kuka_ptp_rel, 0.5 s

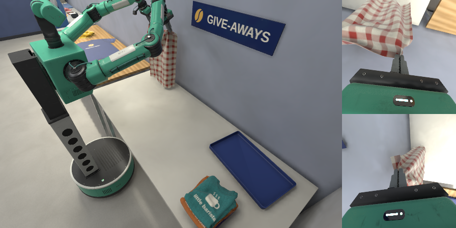R joints 107 22 -79 67 -102 95 -43, 773 -146 532, 44 -3 -90, -90 6 -44, 2. L joints 111 17 -87 61 86 -88 -140, 787 104 532, 44 -3 -90, 6 100 0, 2. Torso joints 707. Base. Camera -102 -1144 950, 48 55 -69, 75 -66 0

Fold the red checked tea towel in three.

R: PTP_REL {A1 -1.27, A2 2.77, A3 0.16, A4 6.59, A5 0.85, A6 0.96, A7 3.75}
R: GRIP(0.0)
L: PTP_REL {A1 -1.11, A2 3.28, A3 0.36, A4 7.20, A5 0.27, A6 -0.72, A7 3.87}
L: GRIP(0.0)
